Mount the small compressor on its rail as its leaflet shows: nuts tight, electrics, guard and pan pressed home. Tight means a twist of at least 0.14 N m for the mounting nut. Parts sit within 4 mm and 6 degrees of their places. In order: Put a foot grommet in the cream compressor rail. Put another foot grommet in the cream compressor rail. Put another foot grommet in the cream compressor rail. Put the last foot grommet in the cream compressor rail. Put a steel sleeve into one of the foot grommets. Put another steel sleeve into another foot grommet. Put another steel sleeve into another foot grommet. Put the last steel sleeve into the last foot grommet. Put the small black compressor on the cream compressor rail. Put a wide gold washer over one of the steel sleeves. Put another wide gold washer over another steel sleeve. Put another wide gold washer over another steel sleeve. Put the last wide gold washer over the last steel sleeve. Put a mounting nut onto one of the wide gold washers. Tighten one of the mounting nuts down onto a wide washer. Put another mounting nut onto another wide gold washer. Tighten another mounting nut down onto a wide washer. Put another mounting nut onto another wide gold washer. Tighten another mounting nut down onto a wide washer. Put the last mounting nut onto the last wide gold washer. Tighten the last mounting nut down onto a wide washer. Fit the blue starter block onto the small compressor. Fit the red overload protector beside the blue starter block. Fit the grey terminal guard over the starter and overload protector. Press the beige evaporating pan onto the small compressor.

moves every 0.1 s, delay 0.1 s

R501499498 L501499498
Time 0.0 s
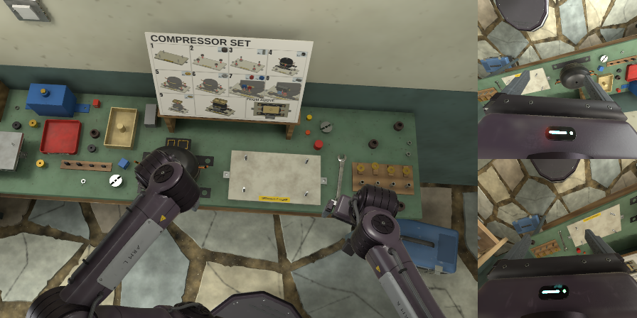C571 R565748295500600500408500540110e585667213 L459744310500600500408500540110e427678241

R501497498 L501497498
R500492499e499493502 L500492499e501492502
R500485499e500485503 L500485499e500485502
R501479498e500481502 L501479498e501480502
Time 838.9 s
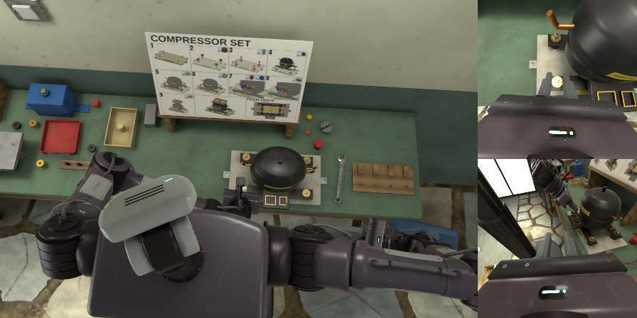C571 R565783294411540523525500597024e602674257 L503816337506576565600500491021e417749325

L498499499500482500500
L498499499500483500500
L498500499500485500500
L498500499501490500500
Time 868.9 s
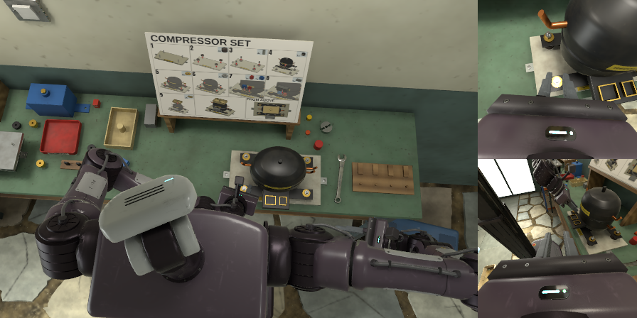C571 R565783294411540523525500597024e602674257 L504817337515576563597500477021e415748326

L498499499500482500500
L498499500500482500500
L498499499500482500500
L498499499500484500500
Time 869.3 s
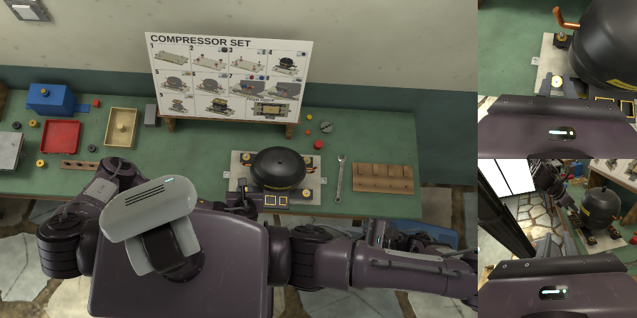C571 R565783294411540523525500597024e602674257 L503817337497576565600500505021e422752322

L498499499501488500500
L498500498501493500500
L499500499500498500500
hold
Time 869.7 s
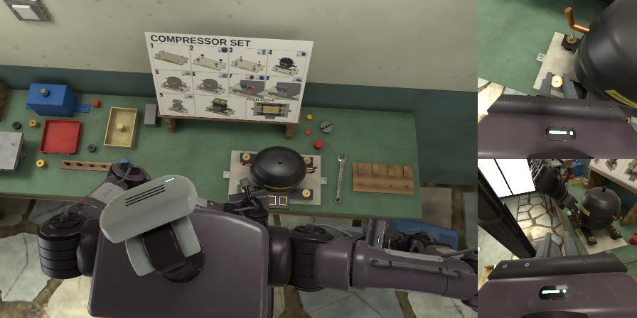C571 R565783294411540523525500597024e602674257 L503817337486575564598500520021e426753320

L499499500500500500479
L499499499
hold
hold
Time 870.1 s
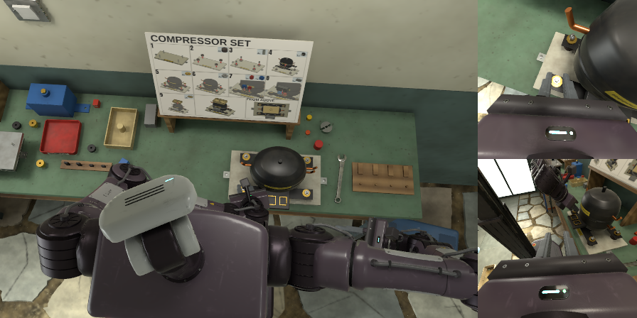C571 R565783294411540523525500597024e602674257 L503817337486576564598500520021e426753320

hold
hold
L500499500500501500500
L500499500500506500500
